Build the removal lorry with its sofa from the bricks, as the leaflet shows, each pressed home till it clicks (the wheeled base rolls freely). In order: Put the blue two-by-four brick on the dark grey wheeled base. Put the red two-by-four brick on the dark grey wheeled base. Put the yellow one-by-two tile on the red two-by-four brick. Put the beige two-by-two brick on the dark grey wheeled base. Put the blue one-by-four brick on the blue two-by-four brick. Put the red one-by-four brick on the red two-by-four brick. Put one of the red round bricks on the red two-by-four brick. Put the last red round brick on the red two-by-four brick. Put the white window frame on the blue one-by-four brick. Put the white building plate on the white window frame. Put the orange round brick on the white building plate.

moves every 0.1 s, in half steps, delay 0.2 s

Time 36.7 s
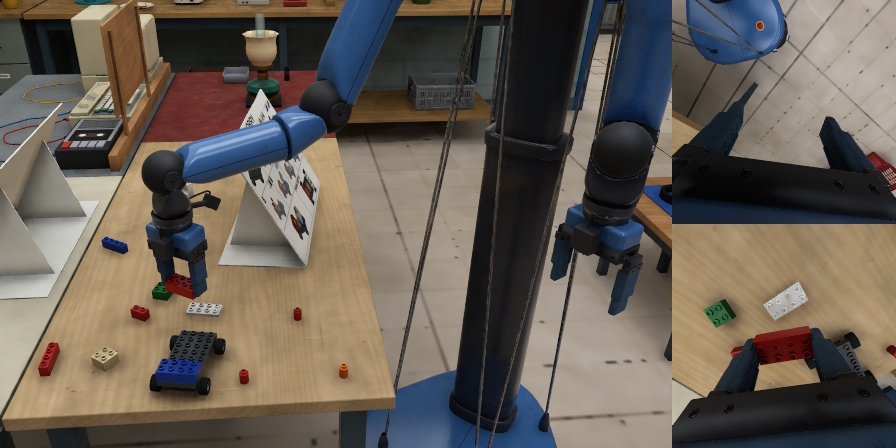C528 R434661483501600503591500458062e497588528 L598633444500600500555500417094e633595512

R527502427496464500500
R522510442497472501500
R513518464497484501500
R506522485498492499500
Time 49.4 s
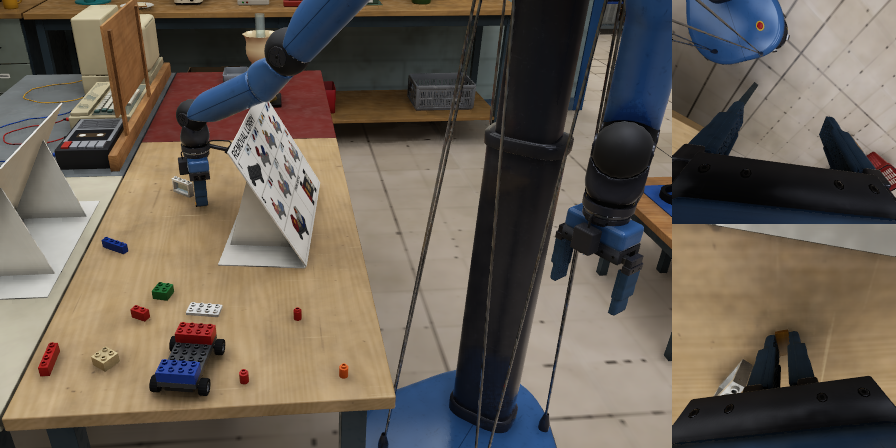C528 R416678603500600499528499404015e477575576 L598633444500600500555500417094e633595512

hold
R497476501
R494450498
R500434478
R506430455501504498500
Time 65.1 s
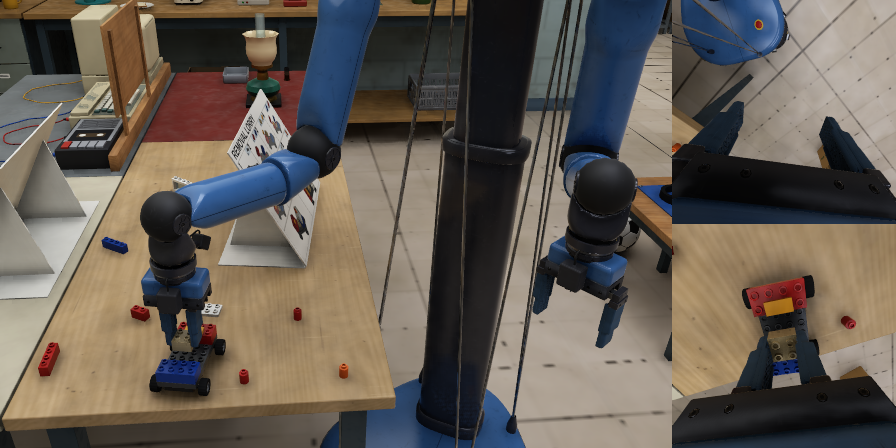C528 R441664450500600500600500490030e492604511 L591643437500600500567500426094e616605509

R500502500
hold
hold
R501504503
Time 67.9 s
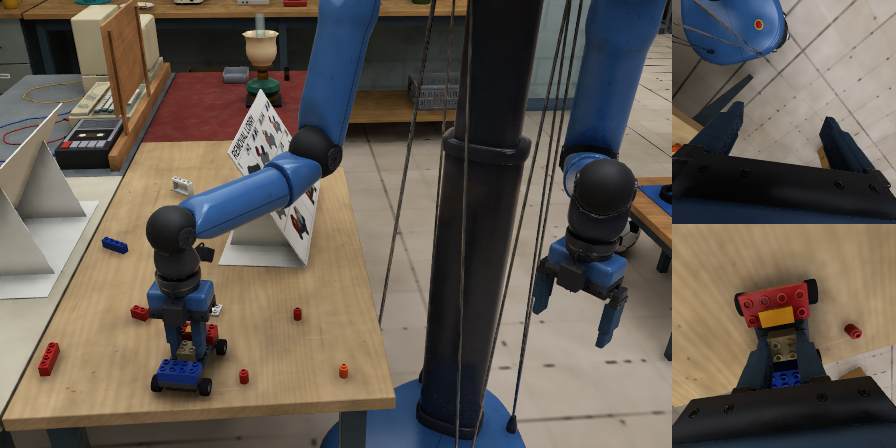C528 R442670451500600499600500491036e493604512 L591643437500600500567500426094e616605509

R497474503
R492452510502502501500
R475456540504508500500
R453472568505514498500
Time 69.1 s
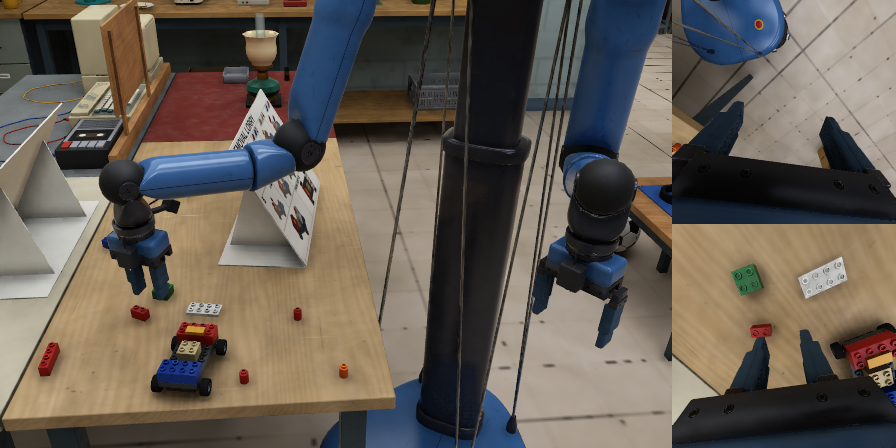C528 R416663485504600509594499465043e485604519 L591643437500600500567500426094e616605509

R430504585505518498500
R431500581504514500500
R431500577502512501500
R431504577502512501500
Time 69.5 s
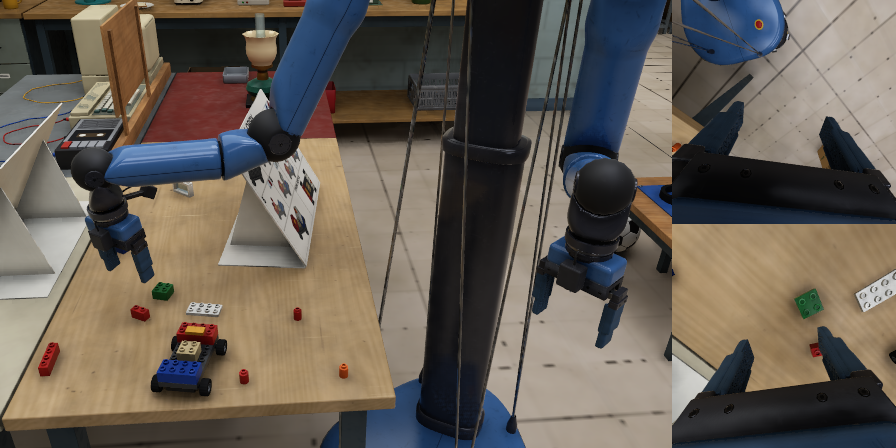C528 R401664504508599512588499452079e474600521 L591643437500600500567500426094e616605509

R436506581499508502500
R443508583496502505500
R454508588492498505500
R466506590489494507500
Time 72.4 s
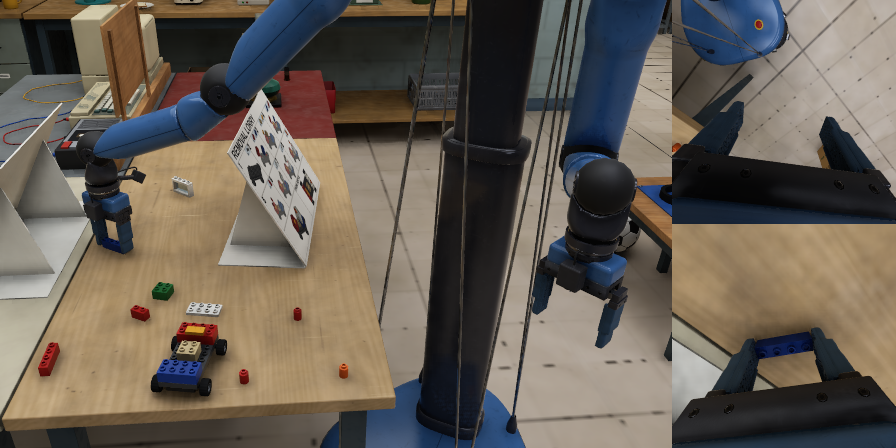C528 R378678548501600500588499453063e449584540 L591643437500600500567500426094e616605509

R500500500500500500490
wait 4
R500476500
R501454492502500501500
R507452460508500496500
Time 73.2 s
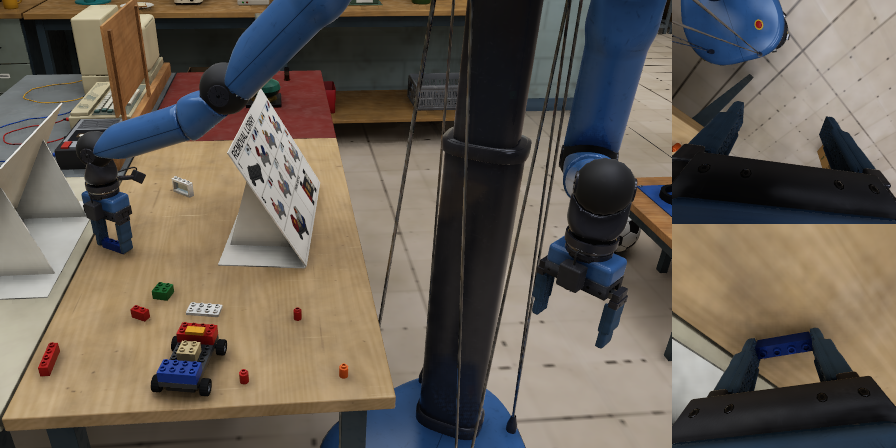C528 R378677548501600500588499453062e449584540 L591643437500600500567500426094e616605509

R513460426514502492500
R520472407514502490500
R530484402514502492500
R542488405511500493500
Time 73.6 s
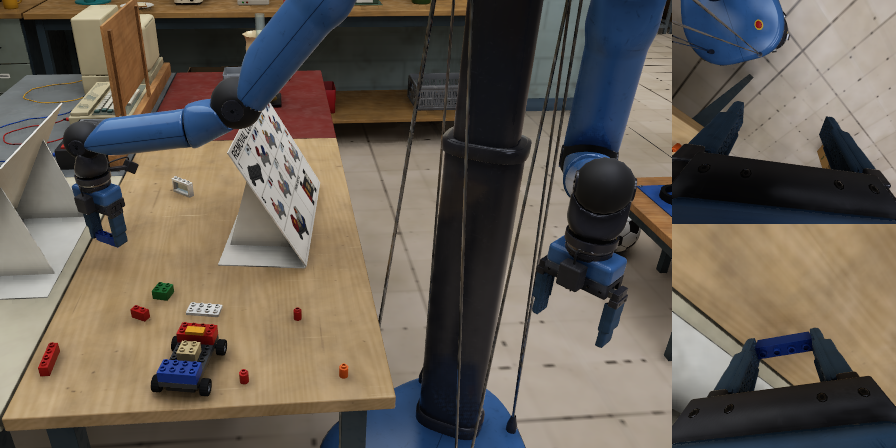C528 R380667537504600507588500452062e455589535 L591643437500600500567500426094e616605509

R551486408506496496500
R560486414503494499500
R566490416500492500500
R561492416496490499500
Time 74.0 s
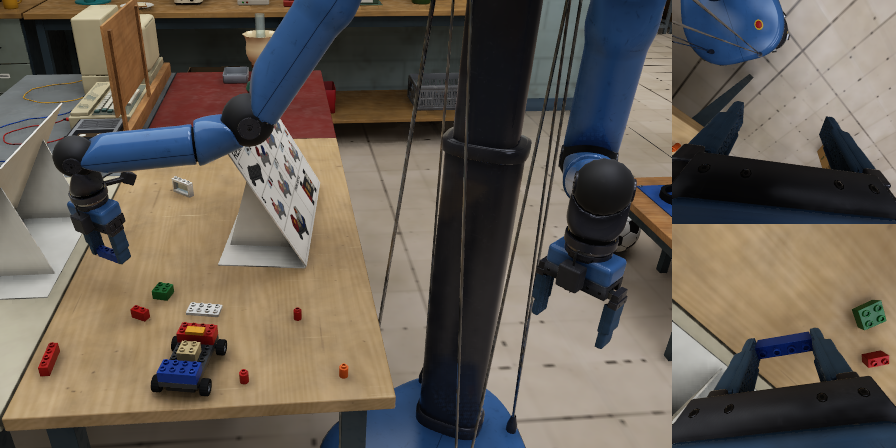C528 R390664516507599514588500453062e462594525 L591643437500600500567500426094e616605509

R558490415494488500500
R558490415493486502500
R560490414493486502500
R563490412493486502500
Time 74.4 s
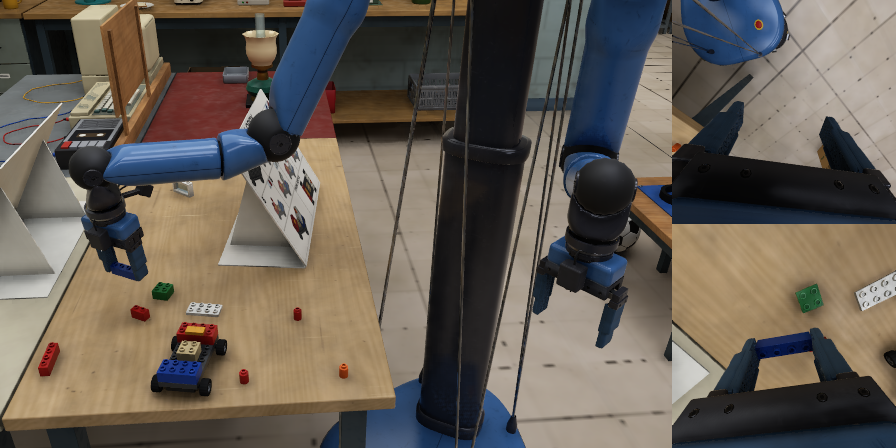C528 R403662497505599512592500461062e473599520 L591643437500600500567500426094e616605509

R563490412493486502500
R561490412493486502500
R559490411491486501500
R557490410492486499500
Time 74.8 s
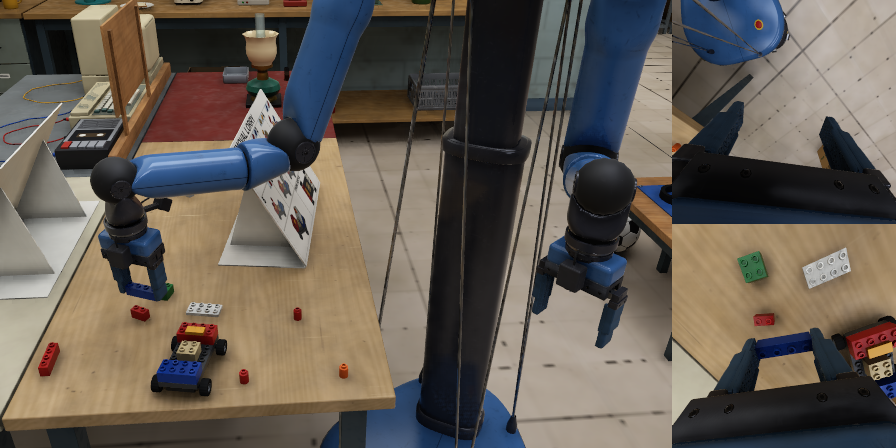C528 R417660478502600508596500471062e483602516 L591643437500600500567500426094e616605509

R560490409494486500500
R559490411495486502500
R555492416493486502500
R547496426494488500500
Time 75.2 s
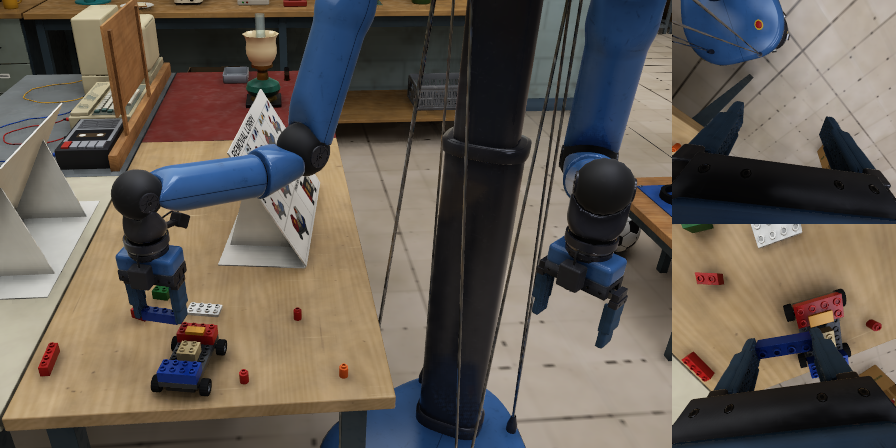C528 R431658458501600503598500482062e487603512 L591643437500600500567500426094e616605509

R537502441496492499500
R525514462498494499500
R511522481498496499500
R503516493
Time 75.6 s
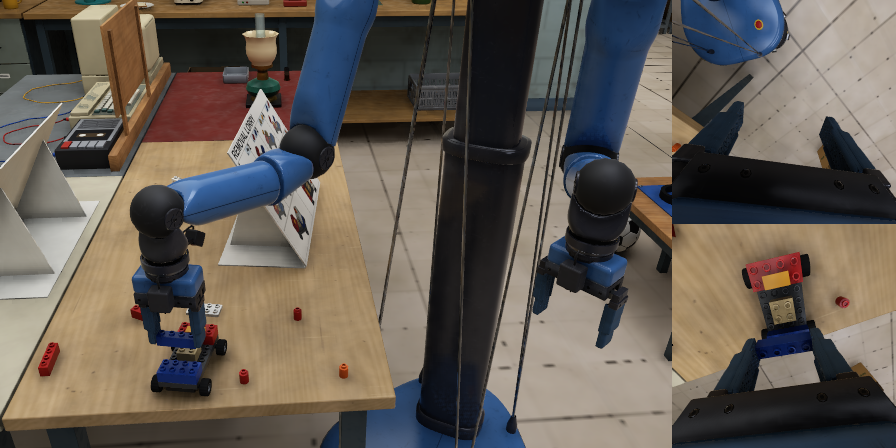C528 R440657444500600501599500489062e489602506 L591643437500600500567500426094e616605509

R498508499
hold
R500500500
hold
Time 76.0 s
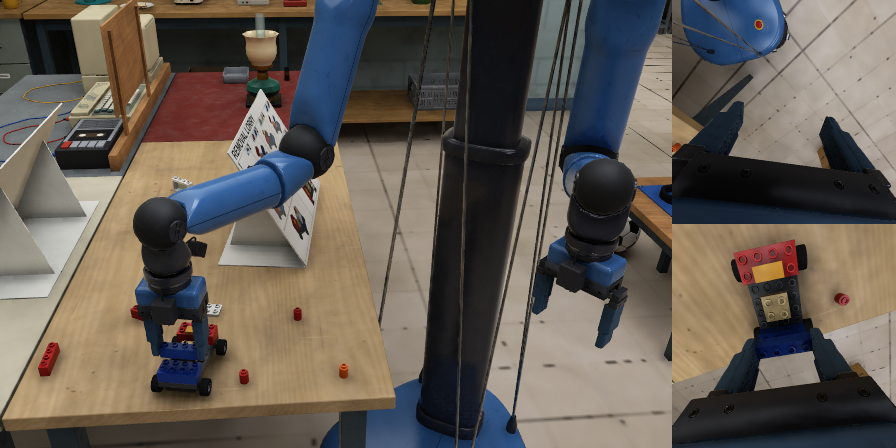C528 R441661441500600500600500491062e489601505 L591643437500600500567500426094e616605509

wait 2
R498506499
R498510499
R498510499
R498508499
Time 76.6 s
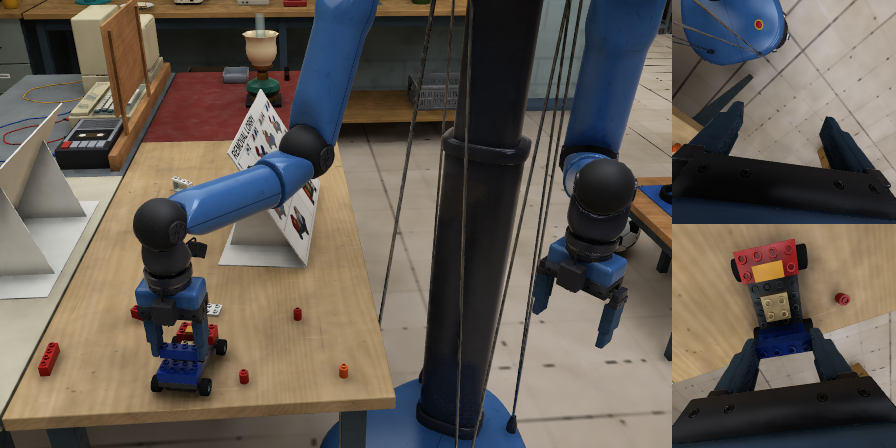C528 R441662441500600500600500491062e489601505 L591643437500600500567500426094e616605509

R500506500
hold
R500502500
hold
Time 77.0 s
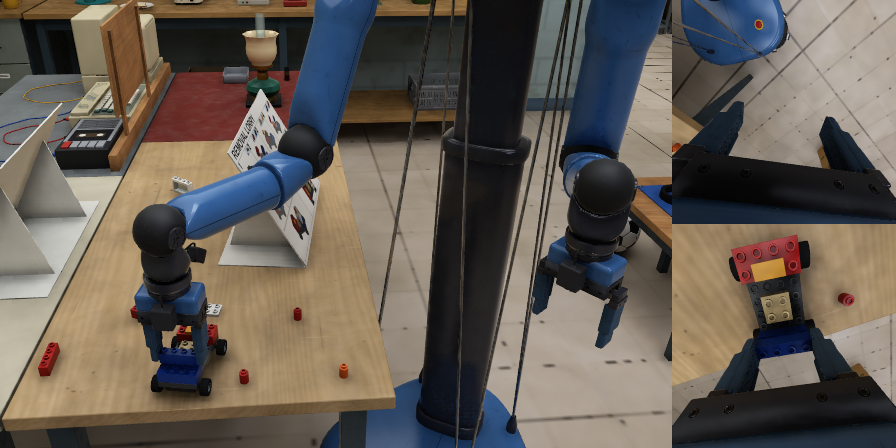C528 R441664441500600500600500491062e489601504 L591643437500600500567500426094e616605509

R497500501
R497500501
R497502501500502500500
hold
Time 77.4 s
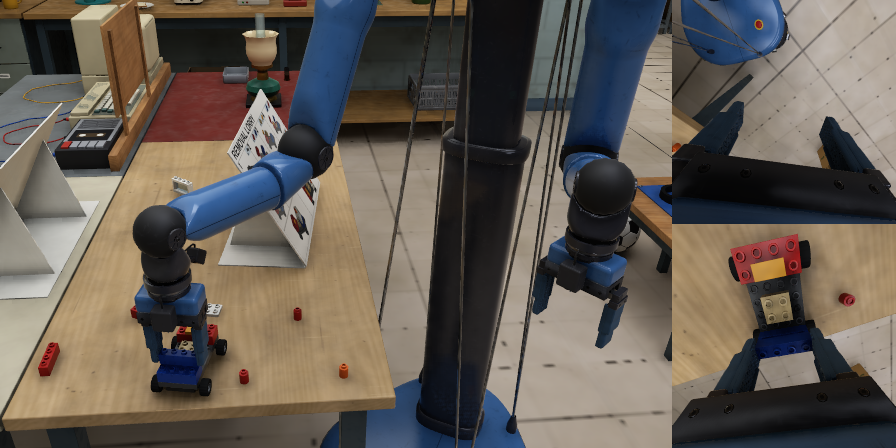C528 R440664441500600500600500491062e489601504 L591643437500600500567500426094e616605509

R499506502
R502510501
R501514503
R500518504
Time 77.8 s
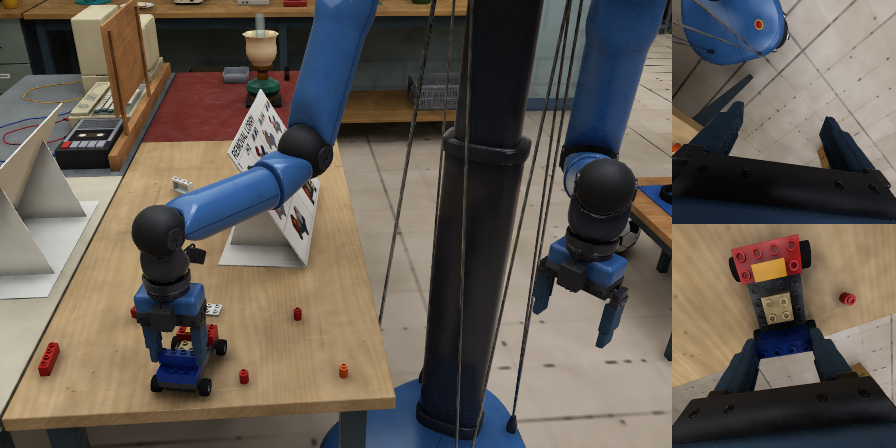C528 R440664441501600500599499490062e488601504 L591643437500600500567500426094e616605509

R500516504
R501514503
hold
hold
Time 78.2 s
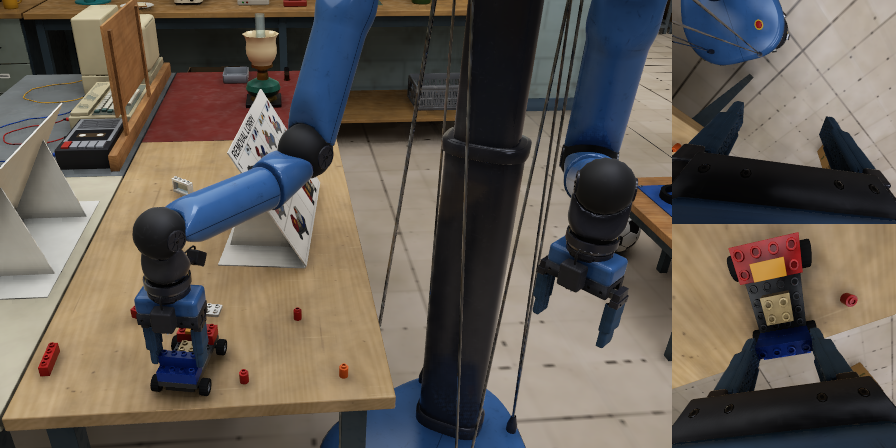C528 R440665441500600499599500490062e488601504 L591643437500600500567500426094e616605509

hold
hold
hold
R501510503
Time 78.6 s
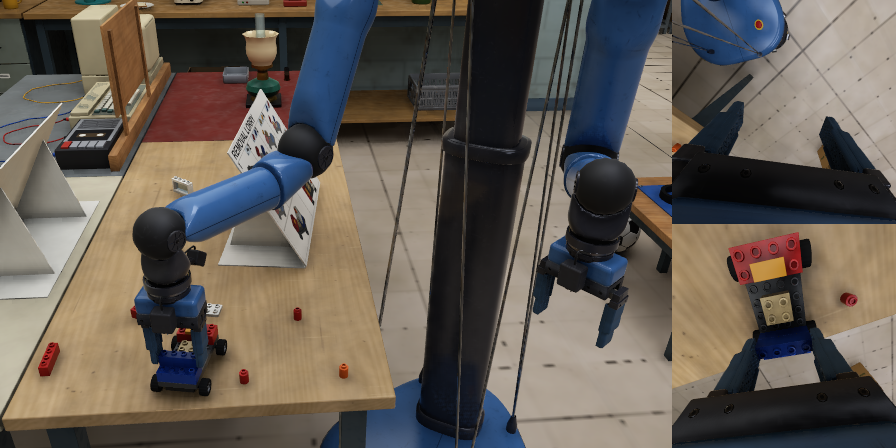C528 R440665441500600499599500490062e488601504 L591643437500600500567500426094e616605509

R499506502500500500515
R499506502500500500509
hold
hold
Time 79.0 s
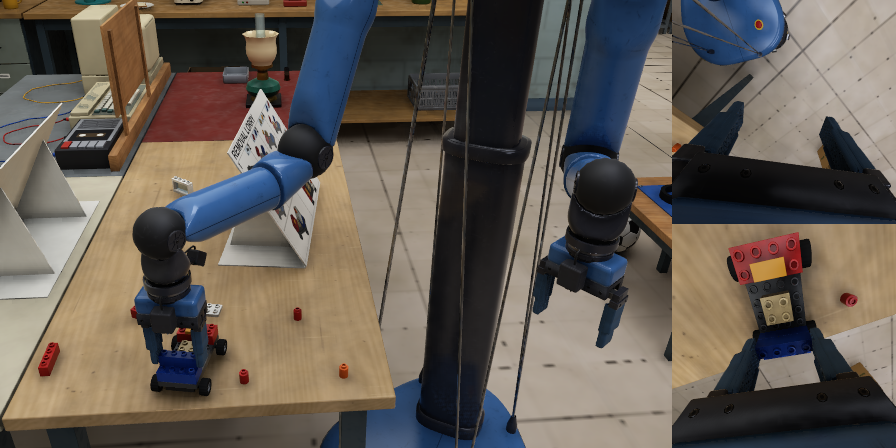C528 R440665441501600499599499490062e488601504 L591643437500600500567500426094e616605509

hold
hold
R501494498
R501474498500498500500
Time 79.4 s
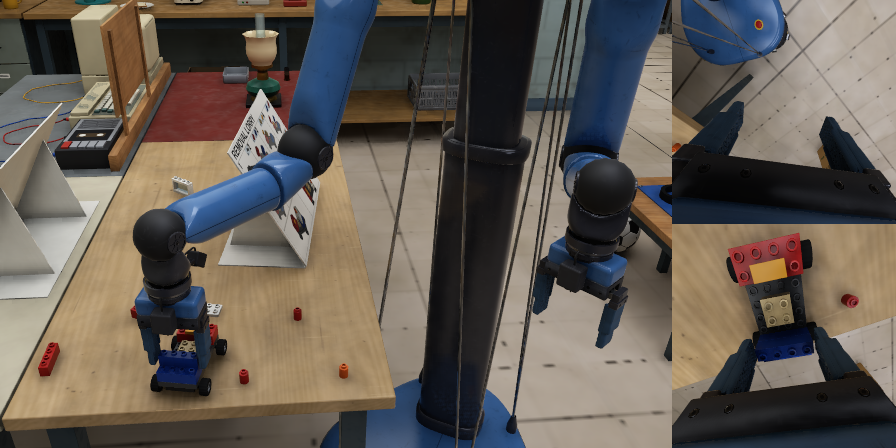C528 R440666441501600499599499490071e489601505 L591643437500600500567500426094e616605509

R496454500500492500500
R467446509500470500500
R434448516500444500500
R414458519500428500500
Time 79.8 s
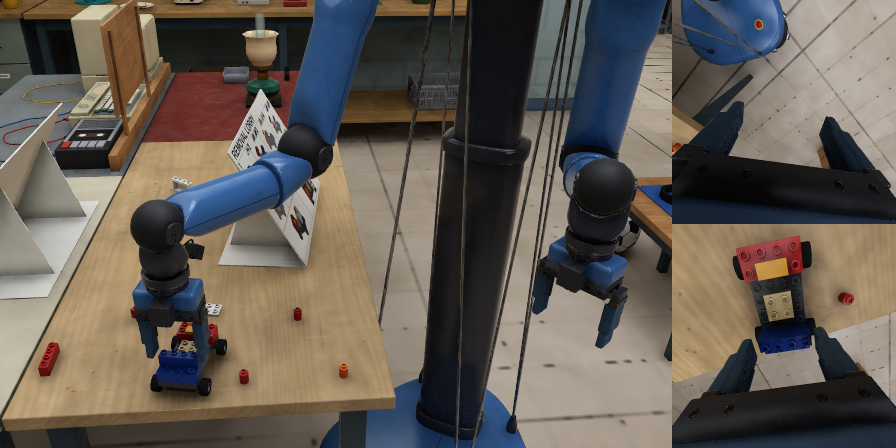C528 R440662441500600499600499491071e488601505 L591643437500600500567500426094e616605509

R407466521499424502500
R407470521499422502500
R407472521502420501509
R406470523501420503500
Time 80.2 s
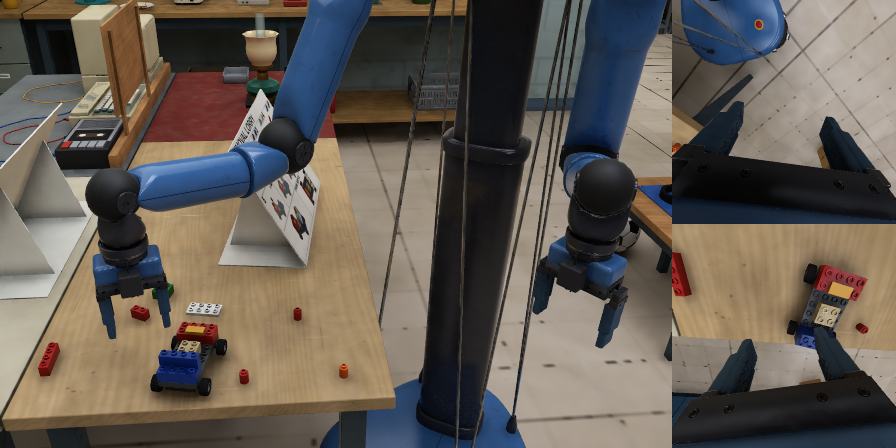C528 R422651445500600499591500542071e479597502 L591643437500600500567500426094e616605509

R406468523499420502500
R409470521499420502500
R413472521499424502500
R423476518500434500500
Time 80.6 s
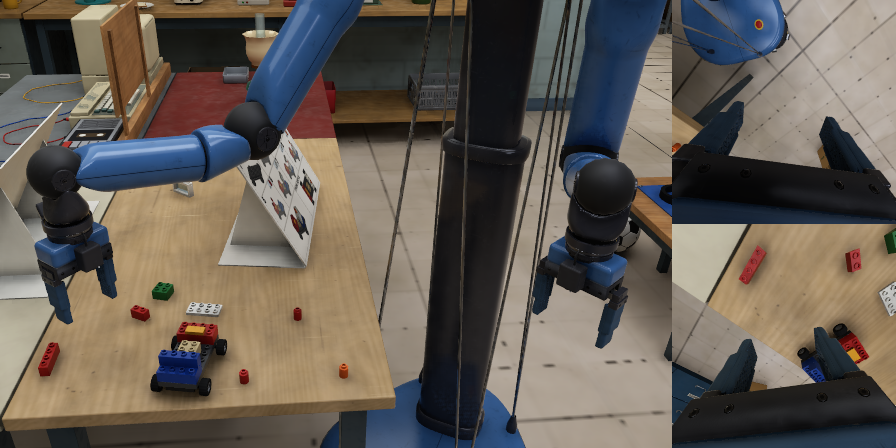C528 R402644450501600499550500586075e465588498 L591643437500600500567500426094e616605509

R435480514500444500500
R453484510499458502500
R469488508499472502500
R483494504499486502500
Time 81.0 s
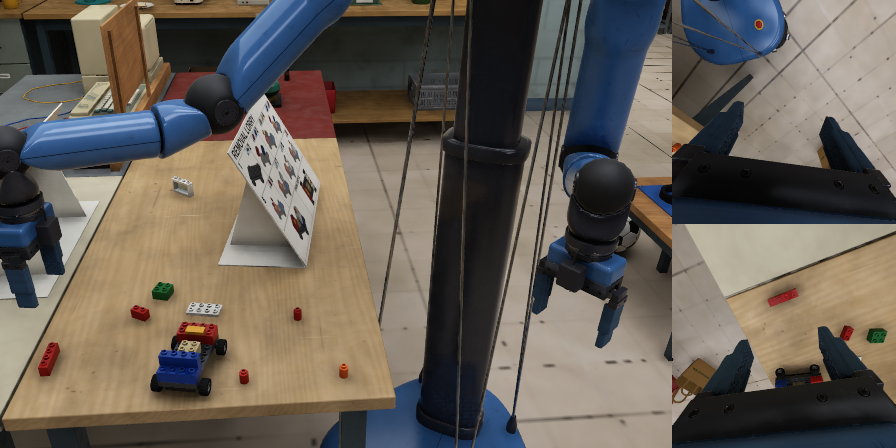C528 R384639454501600500501500600080e451576496 L591643437500600500567500426094e616605509

R495498502
hold
R500498500500500500500
hold
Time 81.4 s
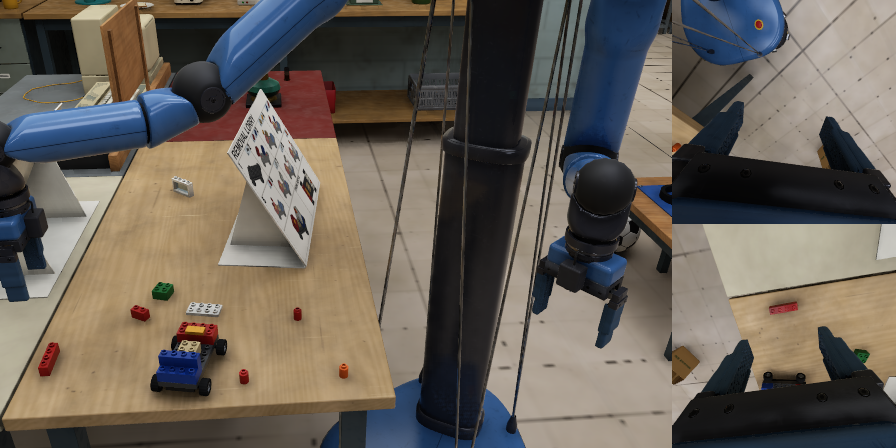C528 R380638455500600499488501599080e448572496 L591643437500600500567500426094e616605509

R500500500
R502508501e500510500 L500508500e500508500
R502520501e501522498 L500522500e500522500
R500534500e501534498 L500534500e500534500
R500546500e499538497 L500544500e501540503
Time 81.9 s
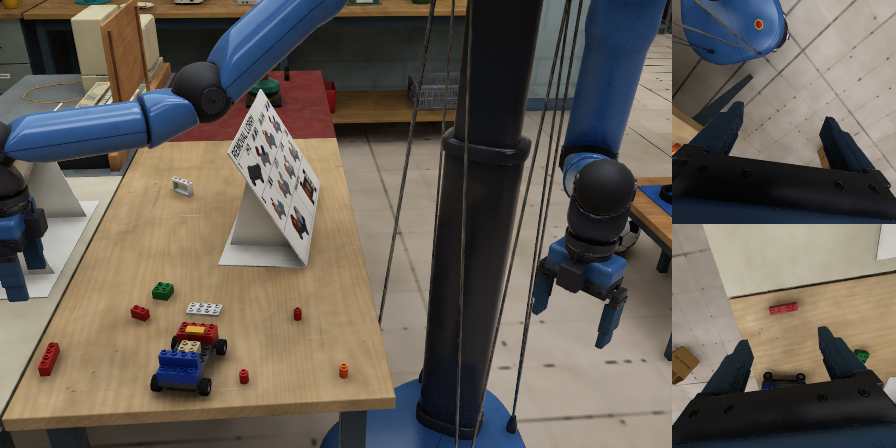C528 R380639455500600499488501599080e448573496 L591643437500600500567500426094e616606509

R500548500e499538497 L500548500e501540503
R500544500e499538497 L500546500e501538503
R500536500e500538500 L500538500e500538500
R500534500e500538500 L502534501e500538500
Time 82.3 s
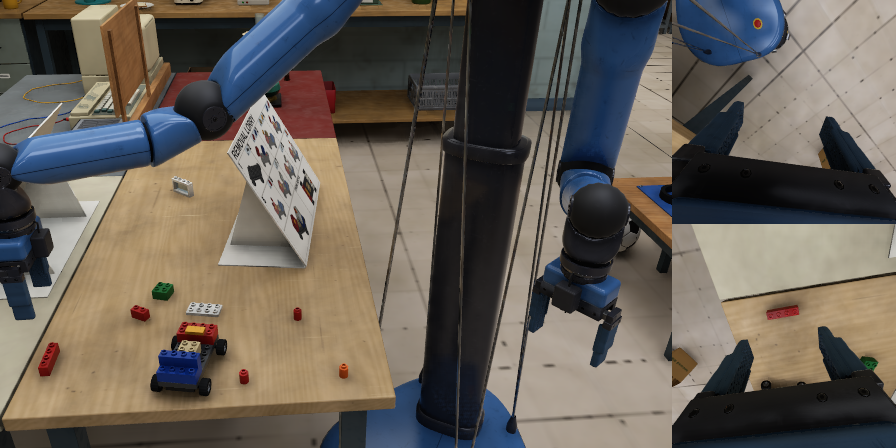C528 R380648455501600499488501599080e448581496 L591653437500600500567500426094e616614510

R500536500e500538500 L502534501e500538500
R500540500e501538498 L500538500e500540500
R500540500e500540500 L500540500e500540500
R500538500e500540500 L500538500e500540500
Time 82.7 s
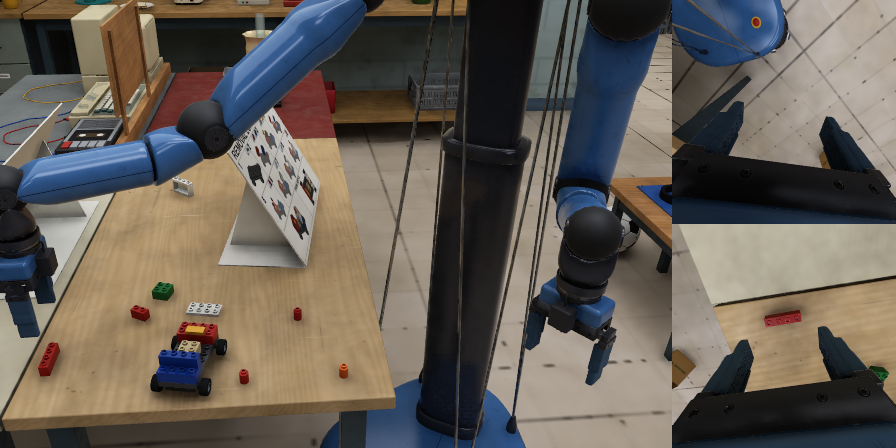C528 R380657455500600499488501599080e448589496 L591662437500600500567500426094e616623510

R500536500e500540500 L500536500e500540500
R500530500e500542500 L500530500e499540497
R500518500e502534501 L500518500e499532497
L500506500
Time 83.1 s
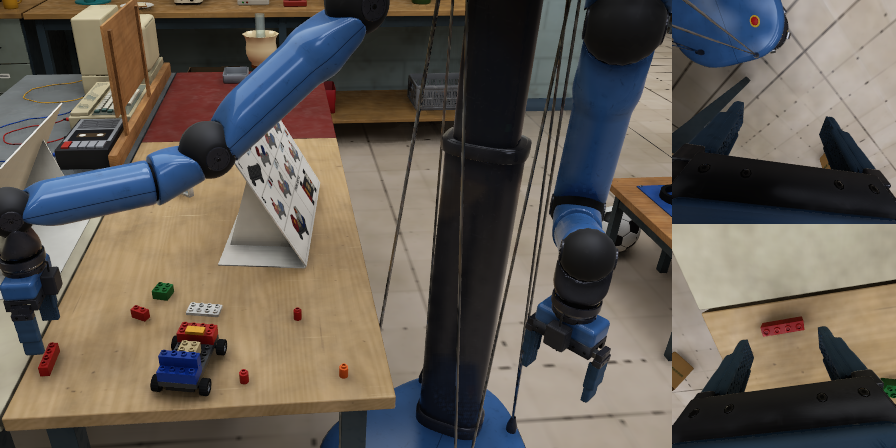C528 R380666455500600499488501599080e448598496 L591670437500600500567500426094e616631510

hold
hold
R502500501
hold
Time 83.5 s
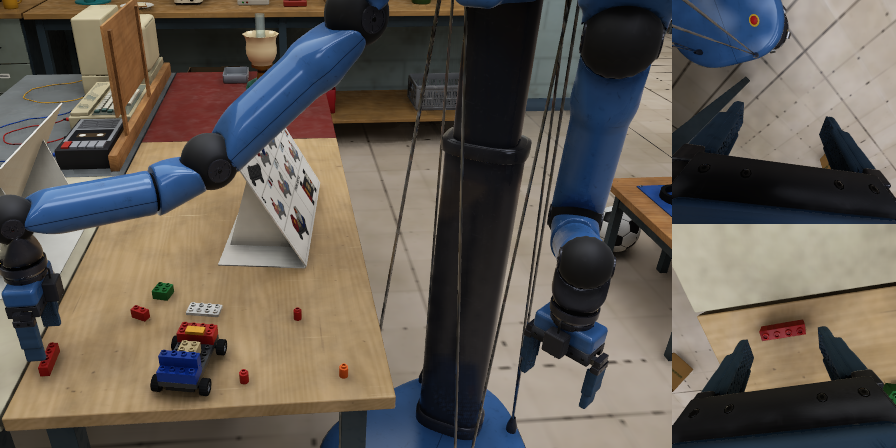C528 R380668455500600499488501599080e448602496 L591673437500600500567500426094e616636509

R500508500
R499522497
R499532497
R499536497
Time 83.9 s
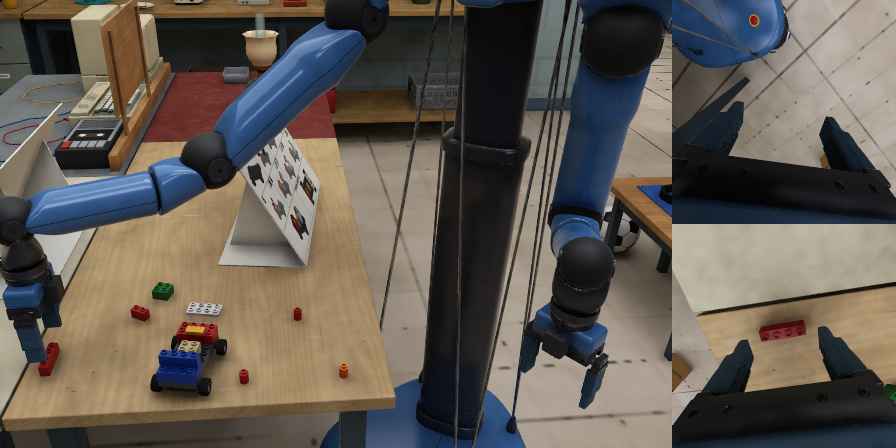C528 R380669455501600499488501599080e448602496 L591673437500600500567500426094e616636509

R500534500
R500524500
R500514500
hold
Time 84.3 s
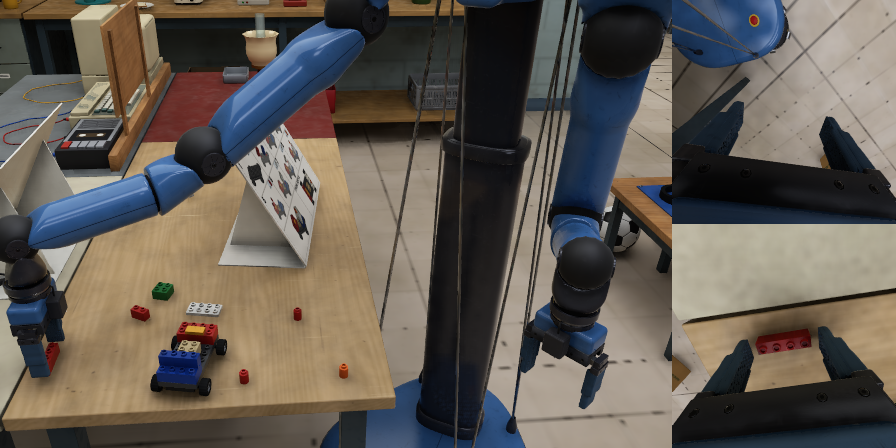C528 R380677454501600499488501599080e446599495 L591673437500600500567500426094e616636509

hold
hold
R499500502500500500460
R499500502500500500460
R500500500500500500460
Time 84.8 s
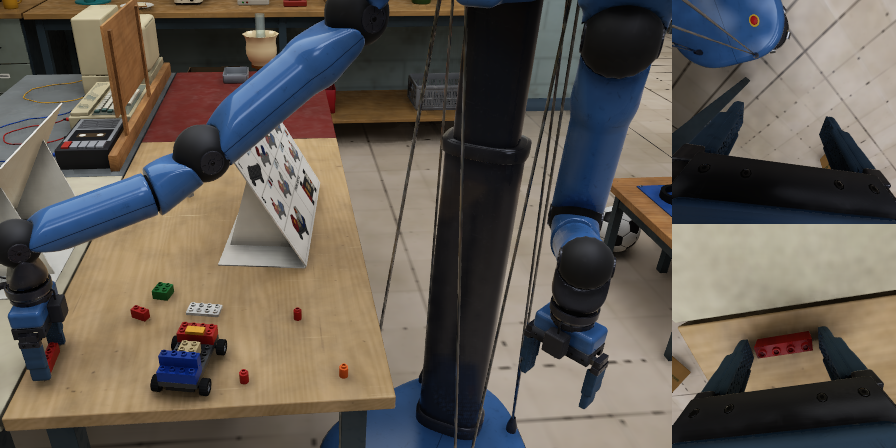C528 R380678454500600499488501599080e446598494 L591673437500600500567500426094e616636509

hold
R500498500500500500460
R500498500500500500490
R500500500500500500490
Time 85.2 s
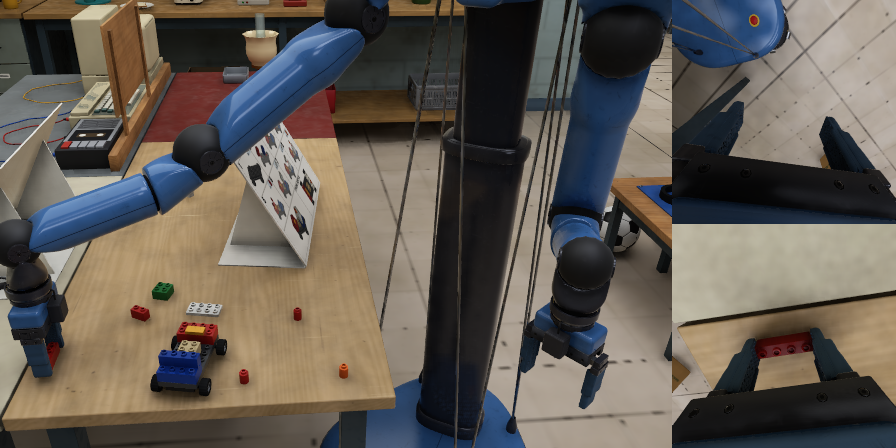C528 R380678454501600499488501599062e446598494 L591673437500600500567500426094e616636509

R502500501500500500490
hold
R500500500
hold
hold
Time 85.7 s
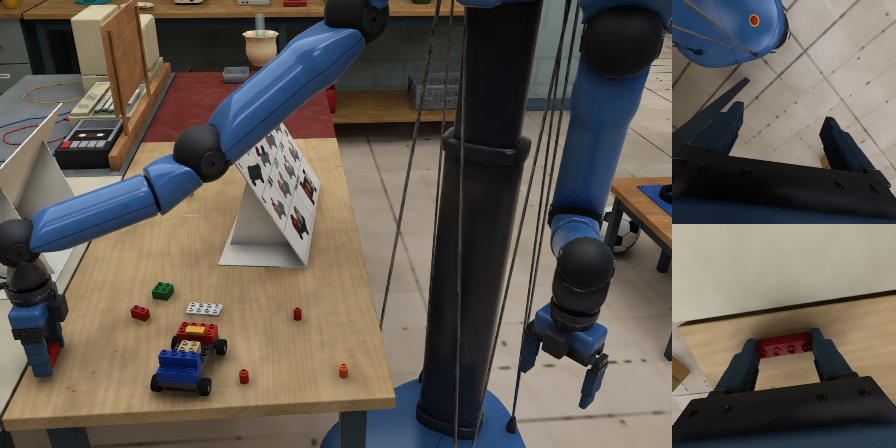C528 R380678455501600499488501599062e446598494 L591673437500600500567500426094e616636509

hold
R501478498
R506458496
R527456480500506500500
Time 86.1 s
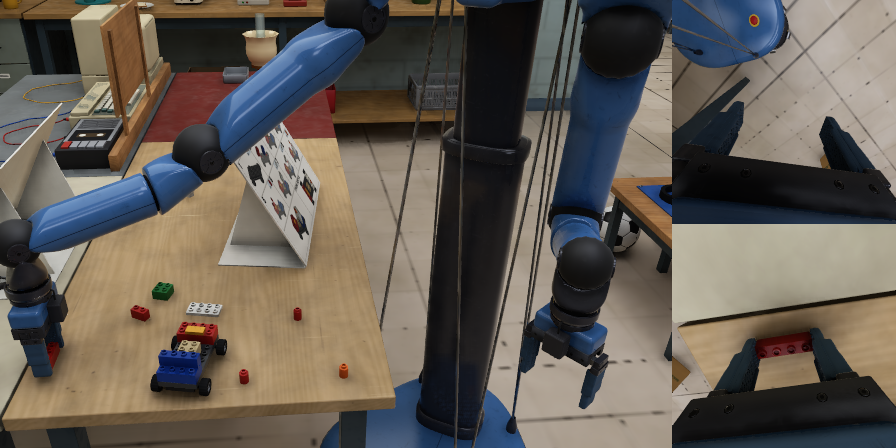C528 R380677454501600499488501599062e445598494 L591673437500600500567500426094e616636509

R549462461500512500500
R565476447502516501500
R574490440503518499500
R577494437501518498500
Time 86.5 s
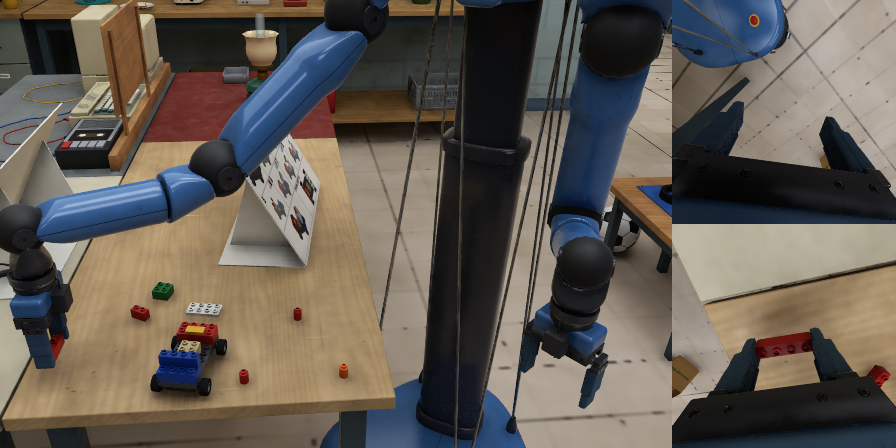C528 R387668448500600499494501600062e452605494 L591673437500600500567500426094e616636509

R576494439498518499500
R577494441498518499500
R577496441500518500500
R576496439500518500500
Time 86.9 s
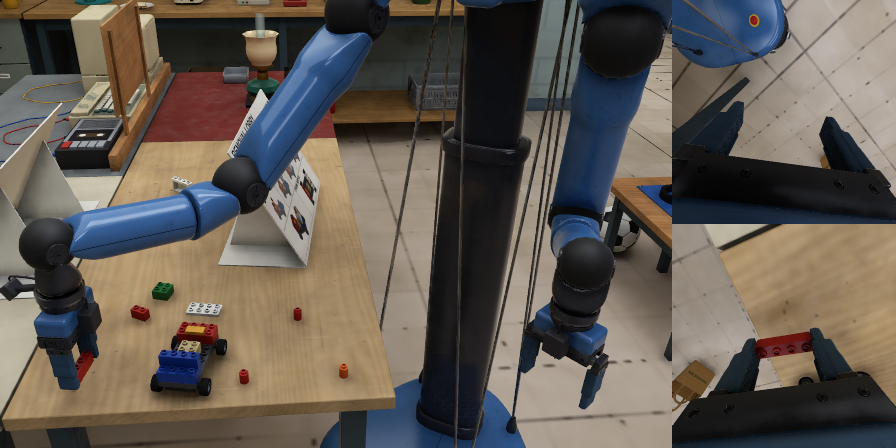C528 R404667435500600499508501600062e462611490 L591673437500600500567500426094e616636509

R576496439500518500500
R574496440501518498500
R570498443501516498500
R561496450500514500500
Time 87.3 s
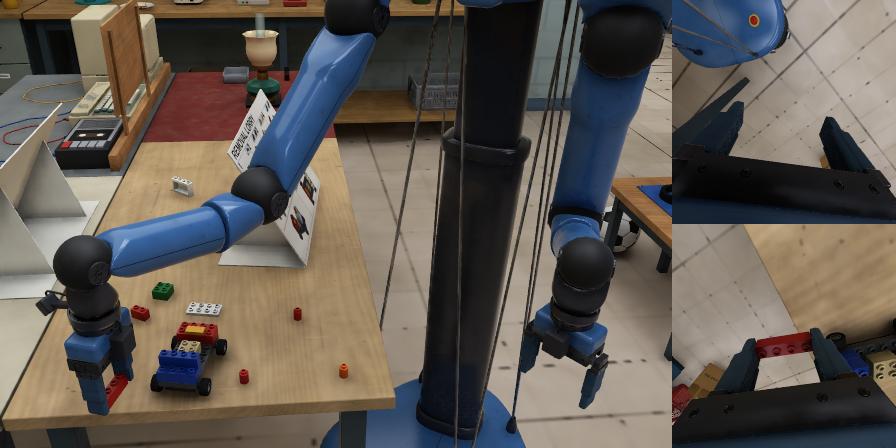C528 R421666421499600500522500598062e470613484 L591673437500600500567500426094e616636509

R550494459500512500500
R537494469498510499500
R527498480498506499500
R514500490
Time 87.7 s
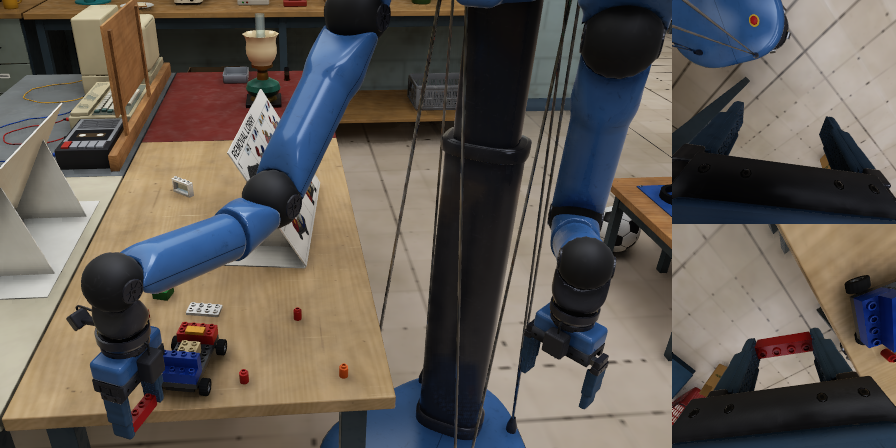C528 R433665411499600500532500595062e476611479 L591673437500600500567500426094e616636509

hold
hold
hold
R500494500 L500496500
R500482500e501482498 L500484500e500484500
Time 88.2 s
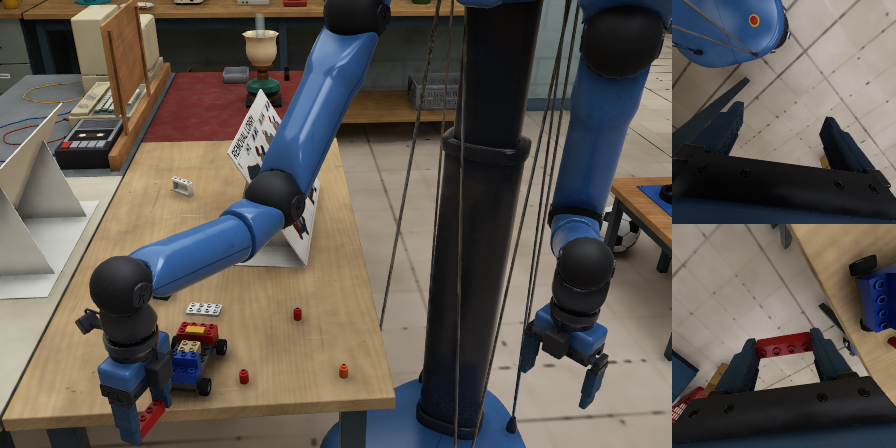C528 R436665409500600499534501594062e477611478 L591673437500600500567500426094e616636509

R500468500e500464500 L500466500e500466500
R500456500e500456500 L500454500e500458500
R501448503e500458500 L501448503e499460497
R502450501e500460500 L500452500e499460497
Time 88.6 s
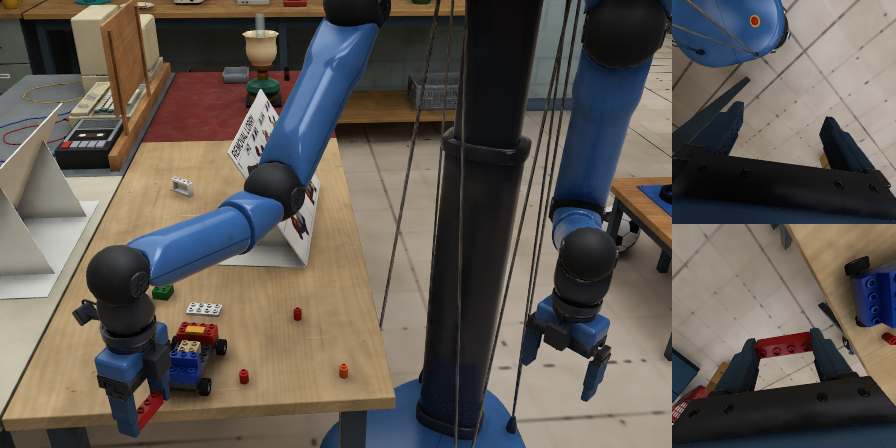C528 R436660409500600499534501594062e477607477 L591667437500600500567500426094e616632509

R500456500e501458498 L500458500e500460500
R500460500e501458498 L500460500e500460500
R500464500e500458500 L500464500e501458503
R500476500e500462500 L500476500e500462504
